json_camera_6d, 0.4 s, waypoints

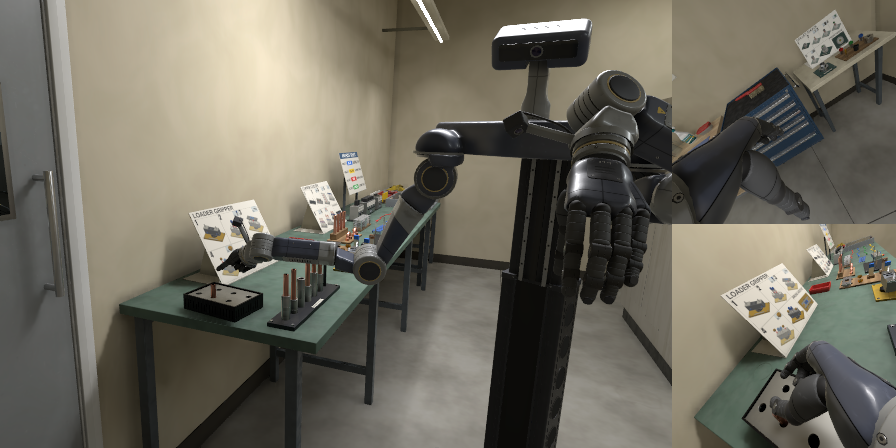R -355 132 1380, -82 49 29, 23 -19 95, 17, tips 15 25 124, 15 70 125, 6 44 74, -10 40 66, -21 39 59. L 260 58 488, -15 98 14, 35 -8 93, 96, tips 15 12 123, 21 -106 124, 4 -106 125, -13 -107 122, -28 -104 102. Base. Camera 561, 3 -98 -20
{"right": {"position": [-0.355, 0.132, 1.380], "rotation": [-0.522, -0.852, -0.042, 0.230, -0.189, 0.955], "gripper": 0.017, "thumb": [0.015, 0.025, 0.124], "index": [0.015, 0.070, 0.125], "middle": [0.006, 0.044, 0.074], "ring": [-0.010, 0.040, 0.066], "little": [-0.021, 0.039, 0.059]}, "left": {"position": [0.260, 0.058, 0.488], "rotation": [-0.926, -0.193, 0.326, 0.346, -0.084, 0.934], "gripper": 0.096, "thumb": [0.015, 0.012, 0.123], "index": [0.021, -0.106, 0.124], "middle": [0.004, -0.106, 0.125], "ring": [-0.013, -0.107, 0.122], "little": [-0.028, -0.104, 0.102]}, "base": [0.000, 0.000, 0.000]}

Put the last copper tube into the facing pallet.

{"right": {"position": [-0.385, 0.172, 1.377], "rotation": [-0.519, -0.853, -0.054, 0.211, -0.189, 0.959], "gripper": 0.017, "thumb": [0.015, 0.025, 0.124], "index": [0.015, 0.069, 0.125], "middle": [0.006, 0.043, 0.074], "ring": [-0.010, 0.040, 0.065], "little": [-0.021, 0.039, 0.059]}, "left": {"position": [0.260, 0.058, 0.488], "rotation": [-0.926, -0.193, 0.326, 0.346, -0.083, 0.934], "gripper": 0.096, "thumb": [0.015, 0.012, 0.123], "index": [0.021, -0.106, 0.124], "middle": [0.004, -0.106, 0.125], "ring": [-0.013, -0.107, 0.122], "little": [-0.028, -0.104, 0.102]}, "base": [0.000, 0.000, 0.000]}
